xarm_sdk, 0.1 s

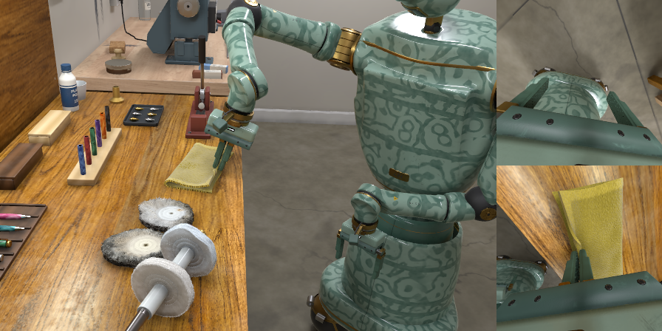R 602 -255 825, 15 -24 -96, 51 -82 28, 4. L 285 -14 496, 0 0 -100, 0 -100 0, 110. Camera 1324 487 1343, -66 -60 -45, -69 73 5
right.set_servo_cartesian([602.1, -254.8, 825.2, 163.8, 0.0, 31.8])
right.set_gripper_position(29)
left.set_servo_cartesian([285.1, -14.2, 496.2, -179.9, 0.2, 0.0])
left.set_gripper_position(850)

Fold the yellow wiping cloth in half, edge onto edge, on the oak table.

right.set_servo_cartesian([602.0, -255.0, 825.5, 163.7, 0.0, 31.8])
right.set_gripper_position(27)
left.set_servo_cartesian([285.1, -14.3, 496.2, -179.9, 0.2, 0.0])
